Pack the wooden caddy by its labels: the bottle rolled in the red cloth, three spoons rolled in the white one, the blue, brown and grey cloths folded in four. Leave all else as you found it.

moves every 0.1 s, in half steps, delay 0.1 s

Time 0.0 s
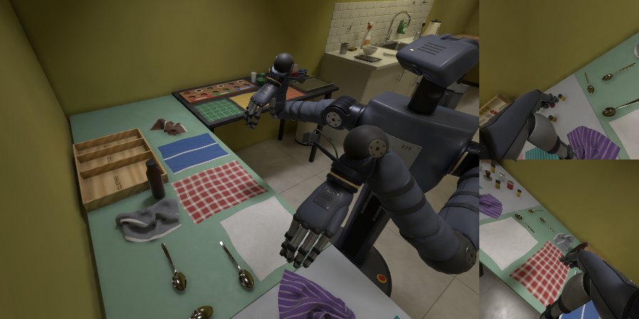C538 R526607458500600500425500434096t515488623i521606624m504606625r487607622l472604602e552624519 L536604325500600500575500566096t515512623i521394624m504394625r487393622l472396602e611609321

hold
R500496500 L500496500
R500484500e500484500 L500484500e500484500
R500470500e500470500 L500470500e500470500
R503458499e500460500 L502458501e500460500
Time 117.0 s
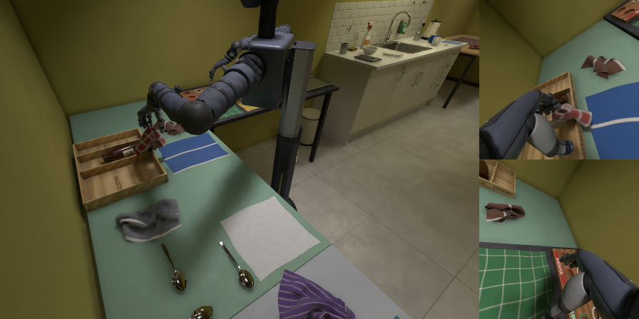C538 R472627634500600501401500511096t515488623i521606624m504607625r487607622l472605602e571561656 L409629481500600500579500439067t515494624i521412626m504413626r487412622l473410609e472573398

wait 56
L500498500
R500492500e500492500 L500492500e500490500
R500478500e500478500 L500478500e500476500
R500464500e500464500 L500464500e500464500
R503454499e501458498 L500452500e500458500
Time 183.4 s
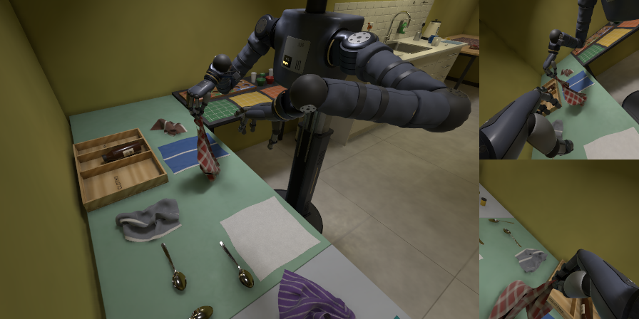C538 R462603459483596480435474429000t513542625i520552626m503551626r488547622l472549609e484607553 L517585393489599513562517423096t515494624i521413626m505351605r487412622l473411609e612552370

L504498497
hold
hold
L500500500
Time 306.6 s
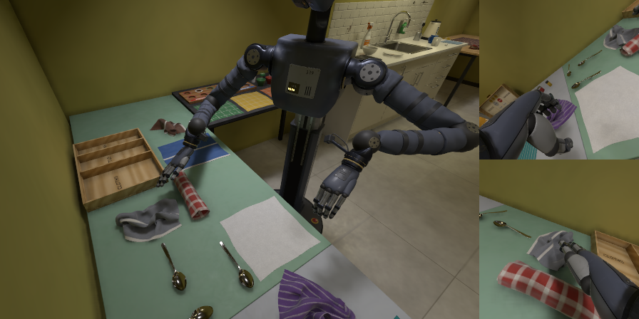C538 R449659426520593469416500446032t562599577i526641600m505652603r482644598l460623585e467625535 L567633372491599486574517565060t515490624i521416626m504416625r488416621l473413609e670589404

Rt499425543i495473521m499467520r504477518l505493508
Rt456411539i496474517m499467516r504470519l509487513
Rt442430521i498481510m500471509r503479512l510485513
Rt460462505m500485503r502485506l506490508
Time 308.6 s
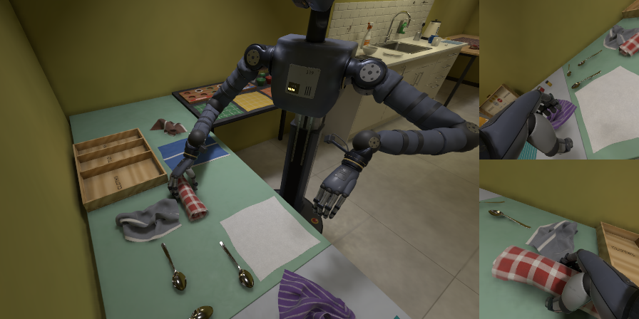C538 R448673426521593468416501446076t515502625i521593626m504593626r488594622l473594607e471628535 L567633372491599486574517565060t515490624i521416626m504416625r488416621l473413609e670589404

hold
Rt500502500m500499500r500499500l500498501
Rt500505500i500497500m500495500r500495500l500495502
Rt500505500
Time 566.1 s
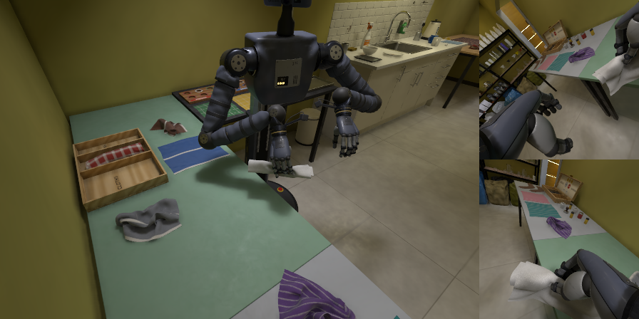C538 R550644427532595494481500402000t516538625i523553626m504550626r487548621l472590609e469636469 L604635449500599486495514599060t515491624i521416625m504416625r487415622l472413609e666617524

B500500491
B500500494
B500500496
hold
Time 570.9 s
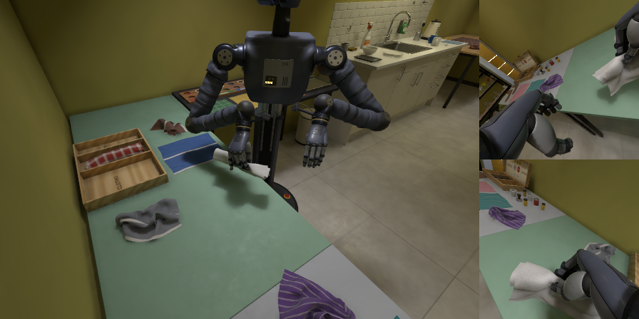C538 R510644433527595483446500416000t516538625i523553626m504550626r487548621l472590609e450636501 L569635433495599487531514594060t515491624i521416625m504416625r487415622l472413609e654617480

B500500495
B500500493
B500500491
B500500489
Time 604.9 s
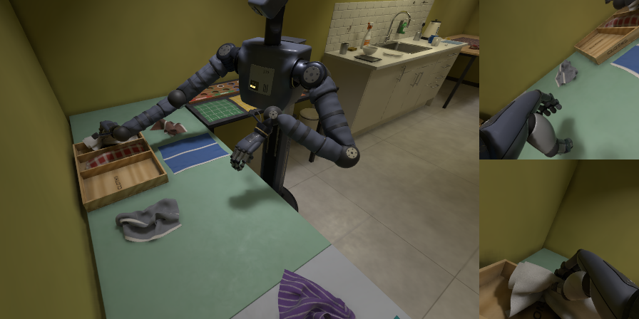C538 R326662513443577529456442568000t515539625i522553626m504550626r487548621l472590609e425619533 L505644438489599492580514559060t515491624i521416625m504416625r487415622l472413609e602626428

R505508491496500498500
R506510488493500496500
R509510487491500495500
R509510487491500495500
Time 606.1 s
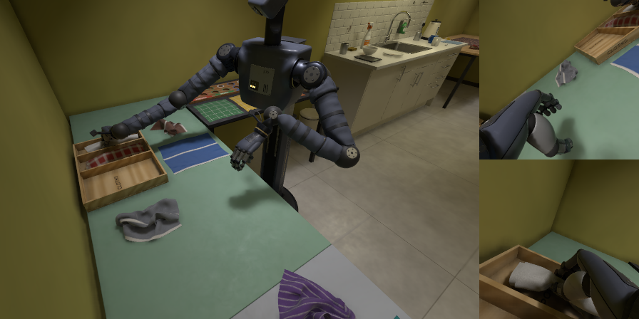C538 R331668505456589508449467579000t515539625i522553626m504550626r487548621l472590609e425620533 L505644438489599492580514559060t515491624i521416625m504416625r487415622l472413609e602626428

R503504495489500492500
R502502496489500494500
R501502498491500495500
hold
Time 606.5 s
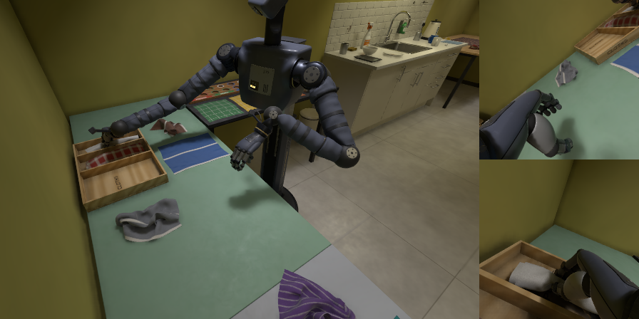C538 R331669504459591502448474581000t515539625i522553626m504550626r487548621l472590609e425620534 L505644438489599492580514559060t515491624i521416625m504416625r487415622l472413609e602626428

R502500501498500499500
R503500499498500499500
hold
R500498500
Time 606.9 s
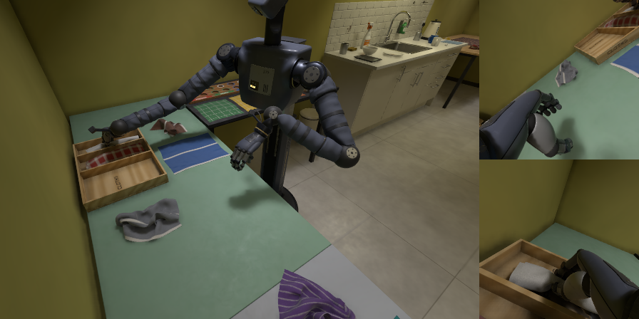C538 R331670504460592501448476582000t515539625i522553626m504550626r487548621l472590609e425621535 L505644438489599492580514559060t515491624i521416625m504416625r487415622l472413609e602626428

hold
R500500500499500497500
R498500499496500495500
R498502499494500495500
R498504499493500492500
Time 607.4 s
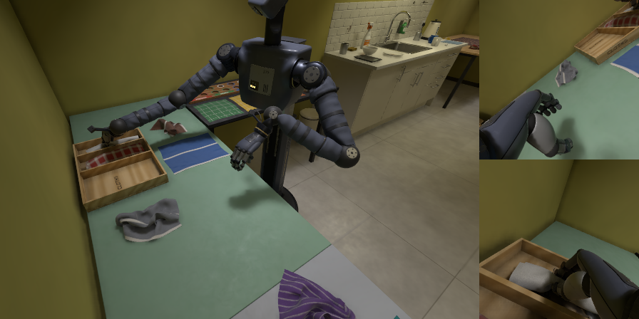C538 R331670504463593499447479582000t515539625i522553626m504550626r487548621l472590609e425620534 L505644438489599492580514559060t515491624i521416625m504416625r487415622l472413609e602626428

R498504499492500489500
R497504501494500490500
R499506502496500491500
R497506501496500491500
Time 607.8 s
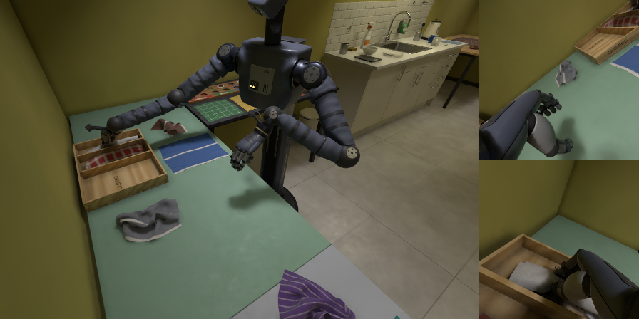C538 R331672504471595494446488583000t515539625i522553626m504550626r487548622l472590609e424618533 L505644438489599492580514559060t515491624i521416625m504416625r487415622l472413609e602626428

R497504501497500494500
R500504500498502495500
R500502500
hold
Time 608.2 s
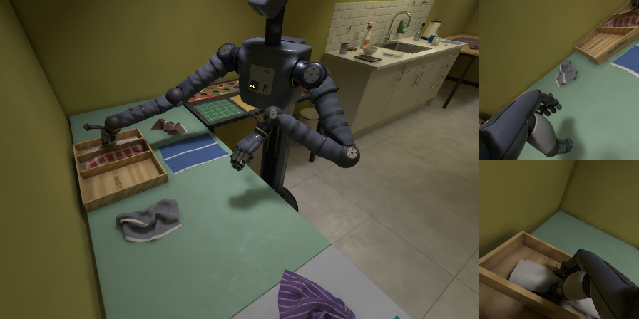C538 R330672504474596493446491584000t515539625i522553626m504550626r487549622l472590609e423615531 L506644438488599492580514559060t515491624i521416625m504416625r487415622l472413609e602626428

hold
hold
R500502500t501518493i498489496m501495497r500499500l501499500
Rt501506497i498499499m500505499r499508501l500498501
Rt500488499i499515500m500518499r499521502l501492501
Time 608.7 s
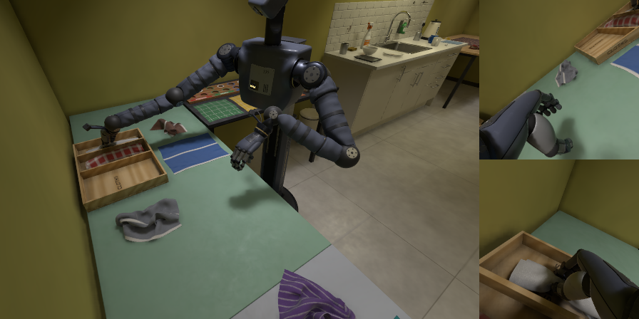C538 R330673504474596493446491584000t515539625i522553626m504551626r487549622l472589609e423615531 L506644438489599492580514559060t515491624i521416625m504416625r487415622l472413609e602626428

Rt500478500i499521500m500521500r499527500l500491500
Rt500476500i500519499m500515499r501521499l500495500
Rt500486500i500513499m500512500r500511499
Rr501504499l501499500
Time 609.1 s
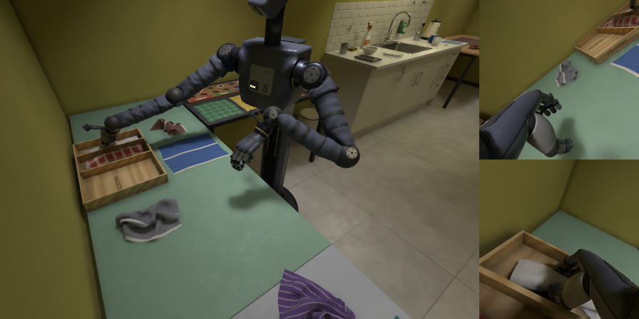C538 R330673504474596494446491584037t516521624i521573626m504571625r486576622l472581610e423615531 L505644438489599492580514559060t515491624i521416625m504416625r487415622l472413609e602626427

Rt499495500i500503500
Rt499495500
Rt499494500
hold
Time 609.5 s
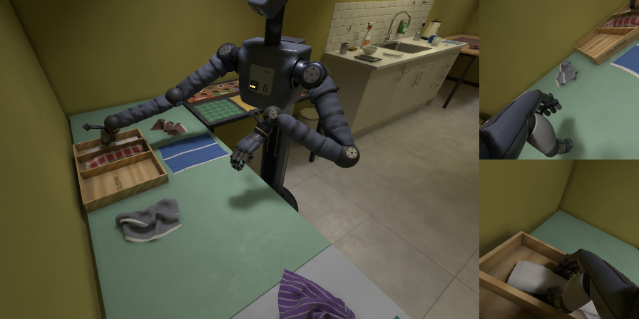C538 R330673504474596493446491584046t515517624i521578625m504577626r487578622l473580610e423615531 L505644438489599492580514559060t515491624i521416625m504416625r487415622l472413609e602626427

Rt499495500
R501498498
Rt499495500
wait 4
Rt500497500
R501498498
hold
hold
R503494499t500498500
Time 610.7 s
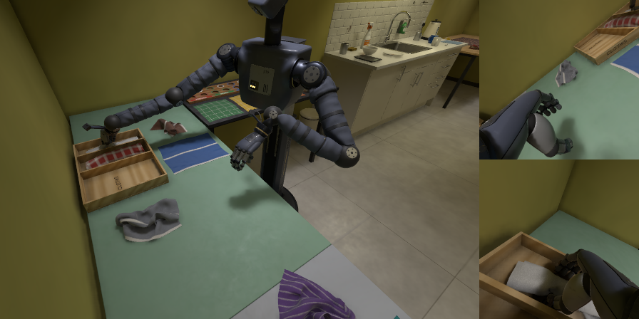C538 R330672504474596493446491584047t515515624i521578625m504577626r487578622l473580610e423615531 L505644438489599492580514559060t515491624i521416625m504416625r487415622l472413609e602626428

R504486502
R504478502
R503472504
R504470505t501501500 L500500500
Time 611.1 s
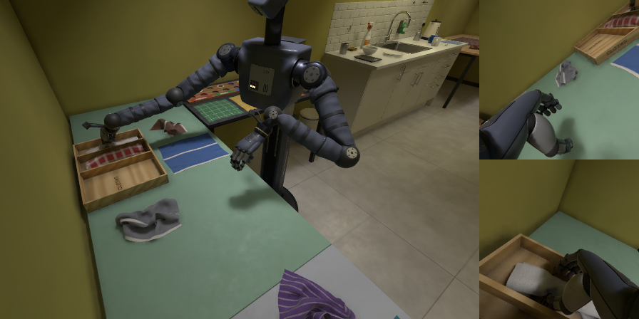C538 R331668505474596493446491584049t515514624i521578625m504577626r487578622l473580610e423617534 L506644438489599492580514559060t515491624i521416625m504416625r487415622l472413609e602626428

R506472505t500502500
R507472504
R508472502t500502500
R508476502
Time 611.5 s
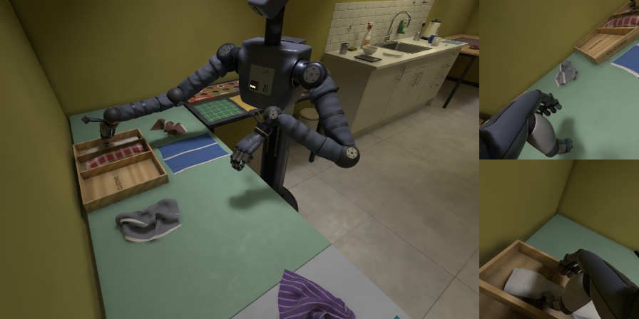C538 R332662505474596493446491584047t515515624i521578625m504577626r487578622l473580610e422618538 L505644438489599492580514559060t515491624i521416625m504416625r487415622l472413609e602626428

R509480500
R507484499
R504488500
R501494498
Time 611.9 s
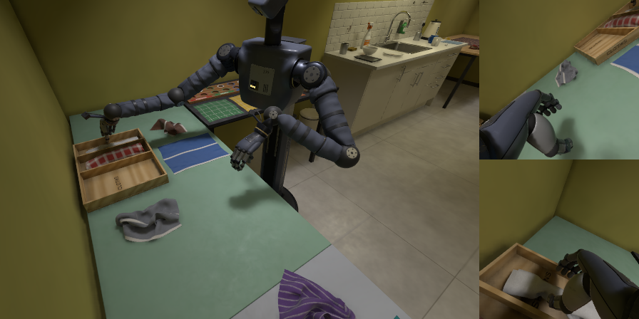C538 R334658505474596493446491584046t515516624i521578625m504577626r487578622l473580610e422619540 L505644438489599492580514559060t515491624i521416625m504416625r487415622l472413609e602626427

hold
hold
hold
R500494500 L500494500
R500482500e497482505 L500482500e500482500
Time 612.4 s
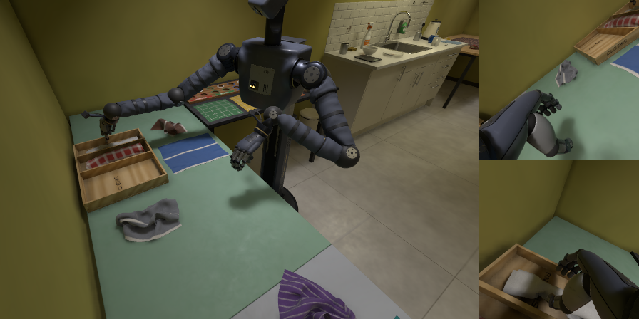C538 R334658505474596493446491584046t515516624i521578625m504577626r487578622l473580610e422619539 L505644438489599492580514559060t515491624i521416625m504416625r487415622l472413609e602626427

R500466500e497464505 L500466500e500466500
R502454501e498458504 L502454501e498458499
R502452501e501460503 L502452501e496460498
R500456500e500462500 L500458500e498460499
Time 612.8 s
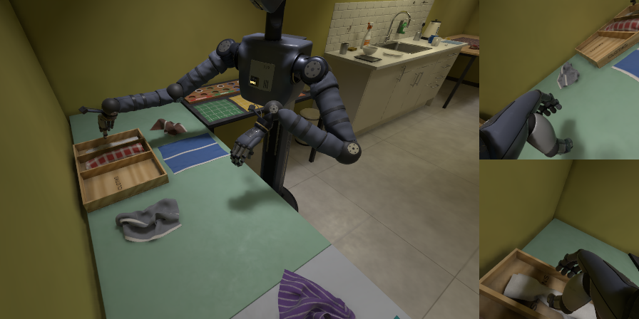C538 R334650505474596493446491584046t515516624i521578625m504577626r487578622l473580610e422610540 L506636438489599492580514559060t515491624i521416625m504416625r487415622l472413609e601618427

R500462500e500462500 L498464499e500462500
R500472500e503464499 L500472500e504464505
Re503478499 L500486500e506476505
hold
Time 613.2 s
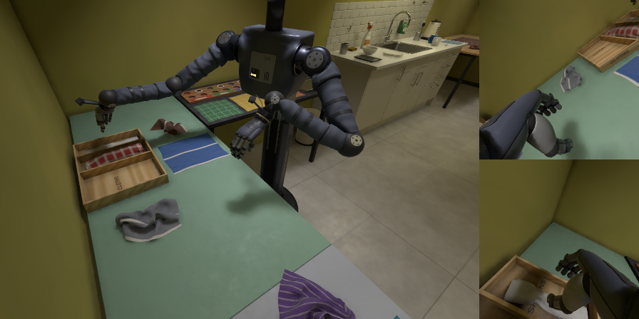C538 R334642505474596493446491584046t515516624i521578625m504577626r487578622l473580610e422603540 L505629438488599492580514559060t515491624i521416625m504416625r487415622l472413609e602611428

hold
hold
hold
R512494504500492500500t500496500i500504500m500504500r500504500l500504500 L497500505t500498500r500502500l500502500
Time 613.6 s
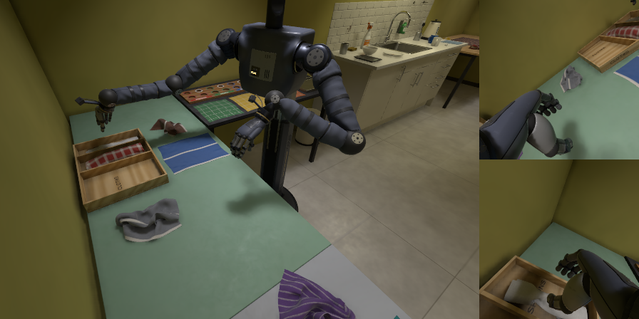C538 R334643505474596493446491584046t515516624i521578625m504577626r487578622l473580610e422603540 L505629438489599492580514559060t515491624i521416625m504416625r487415622l472413609e602611428

R527490509501484498500t500495500m500505500r500505500l500505500 L490502511500502500500t500493500i500503500m500501500
R541490517501476498500i500504500 L483504516500504500500t500498500i499500500m500500501
R549490519500470496500 L479506518500504500500i500501500m500502500
R556490518500466496500 L475508521500504500500
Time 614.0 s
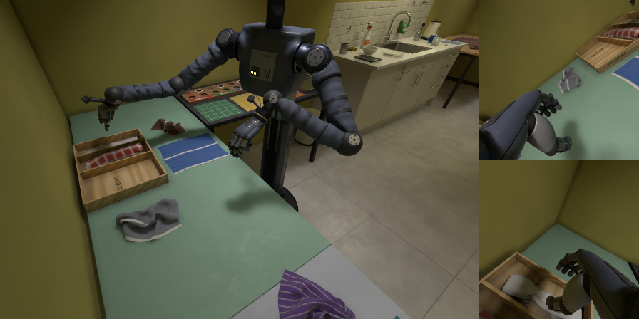C538 R340641507476597490434491575055t515512624i521582625m504582626r487583622l473585610e425610553 L503630440488599492581514557055t515487624i521417625m504416626r487417622l472415610e598614428

R556490518502466496500 L475510521498504499500
R557494516502466496500 L475510521500504500500t500501500
R555496515503468495500 L475510521500504500500
R555498515503468495500e515496571 L476512524500504500500
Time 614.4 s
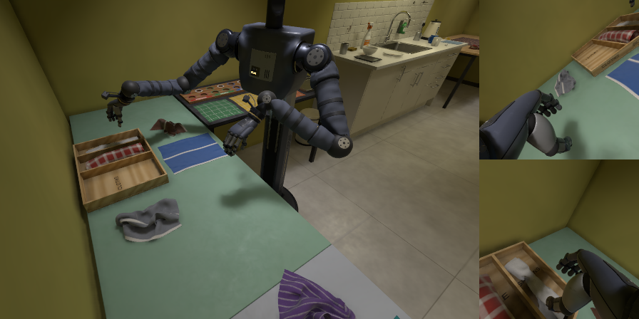C538 R353639511481597486417492556056t515511624i521582625m504582626r487583622l473585610e429613570 L497632445488599493582514555056t515488624i521417625m504418625r487417622l472415610e591617430

R553500514504466497500e513490570 L475512523501506498500
R554502513504466497500 L474514525501506498500
R553506510505468496500 L474514525501504498500
R553506510506468497500 L475516526501506498500
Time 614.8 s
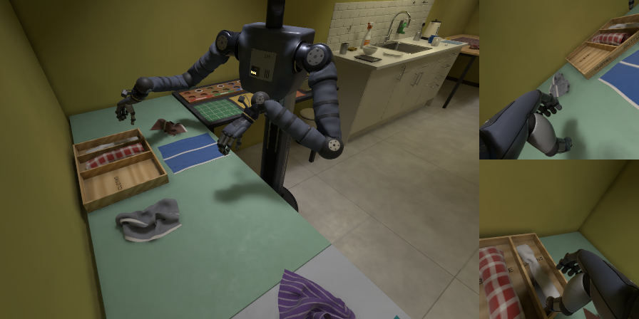C538 R367640514488598485405493530056t515511624i521582625m504582626r487583622l473585610e433611585 L491635451490599493585512551056t515488624i521417625m504418625r487417622l472415610e584621433

R554508508505466498500 L475516526501506498500
R554510508505466498500 L474518527501506498500
R554512508506468497500 L472518528501504498500
R555512506505468496500 L471520530501504498500e468508510
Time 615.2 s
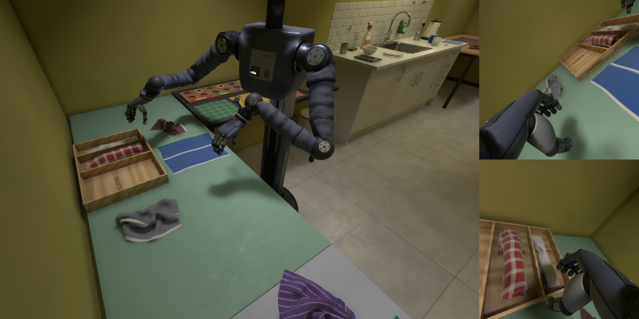C538 R380642516493599488400493504056t515511624i521582625m504582626r487583622l473585610e436607597 L485639457491599495587510548056t515488624i521417625m504418625r487417622l472415610e577624436

R554514505504468497500 L471520530501506498500
R555516506505468498500e513470545 L471522530501506498500
R558516510505466498500 L470524532504506497500
R560516511505466498500 L469524533504506497500
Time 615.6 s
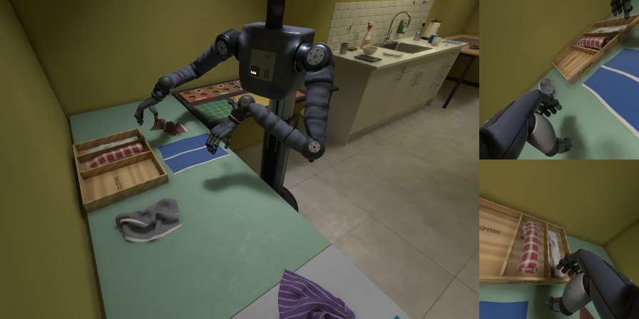C538 R390645518496599490402495482056t515511624i521582625m504582626r487583622l473585610e439601607 L479644463493600496589509545056t515488624i521417625m504418625r487417622l472415610e570625439

R561518509505468498500 L466524534501504498500
R562522510505468498500 L463528537501506498500
R566524512505468498500 L457530539502506496500
R570528514505468498500 L455532542502506496500
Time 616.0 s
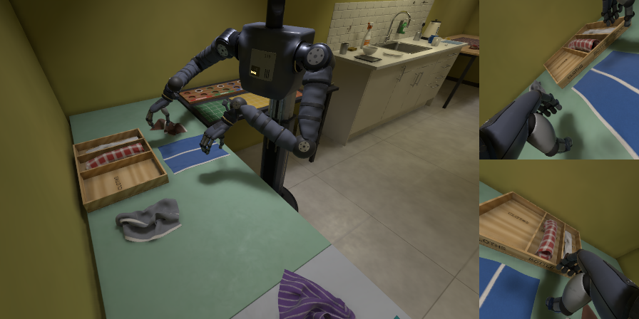C538 R406650520500600494411497455056t515511624i521582625m504582626r487583622l473585610e444596614 L470651472495600498591505540056t515488624i521417625m504418625r487417622l472415610e562628445

R571534515506468501500 L452534545501508498500
R570540514506466501500 L452540545502508496500e454504528
R566544512505468498500 L454542544502506496500e457502527
R557546507504474500500 L463542537501506498500
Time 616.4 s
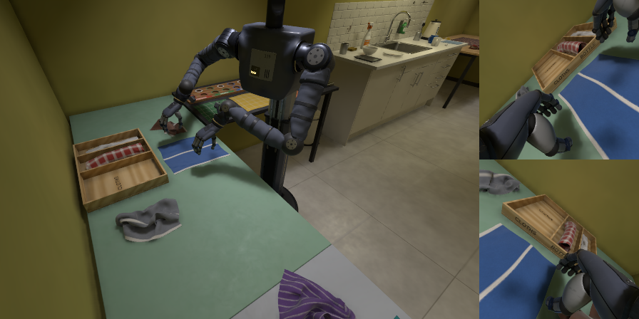C538 R420657523500600498423499436056t515511624i521582625m504582626r487583622l473585610e448593619 L460658481498600499593502536056t515488624i521417625m504418625r487417622l472415610e552629451

R545546505503480499500 L472540528501504498500
R532538503501486498500e508506502 L482536518501504498500
R521528502500492500500e507506499 L490528511
R511516501 L495514506
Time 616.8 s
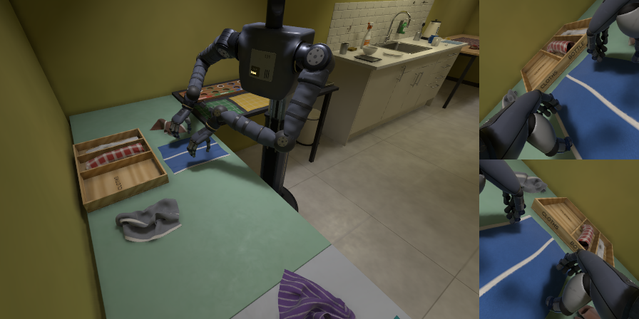C538 R429667524500600500433500426056t515511624i521582625m504582626r487583622l473585610e451595620 L455667487500600499595500532056t515488624i521417625m504418625r487417622l472415610e548629456

R503506499
hold
L501500498501500498500
hold
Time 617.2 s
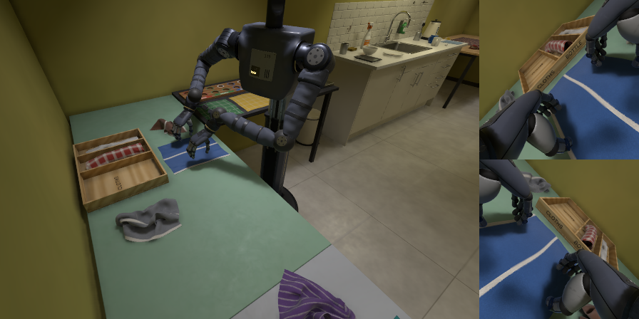C538 R430668524500600500433500426056t515511624i521582625m504582626r487583622l473585610e451595620 L454668487500600500595500532056t515488624i521417625m504418625r487417622l472415610e548629456

hold
R500504500 L500504500
R502512501 L500510500
R502520501 L498518499
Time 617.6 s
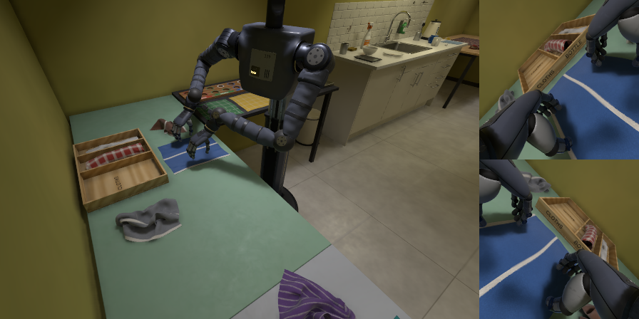C538 R430668524500600500433500426056t515511624i521582625m504582626r487583622l473585610e452596620 L454668487501600500595500532056t515488624i521417625m504418625r487417622l472415610e548629456

R500522500 L498524499
R500522500 L498524499501500503500
R503520499 L498520499
R503516499 L500516500500500500500
